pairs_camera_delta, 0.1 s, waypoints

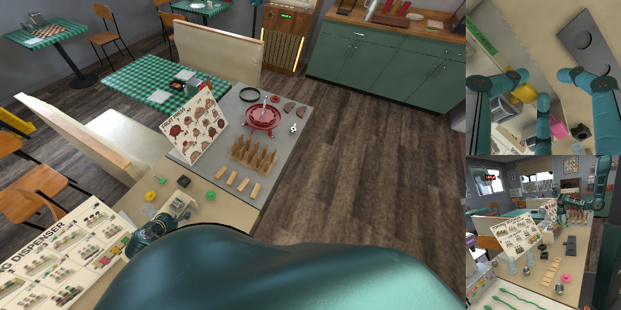R -241 325 719, 4 59 81, -5 81 -59, 36, tips 0 -30 152, 25 15 152, -17 10 149. Base. Head -25 55. Camera 923, 0 -58 -82

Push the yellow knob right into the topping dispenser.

position x=-20 y=-10 z=+6 rotation rx=+0.1 ry=-0.3 rz=+0.6 grip=+24 thumb thumb_x=+0 thumb_y=-8 thumb_z=+0 index index_x=+5 index_y=+3 index_z=+0 middle middle_x=-23 middle_y=+13 middle_z=+4 | base forward=+0 left=+0 turn_left=+0.0 | head pan=-0.2 tilt=+0.1
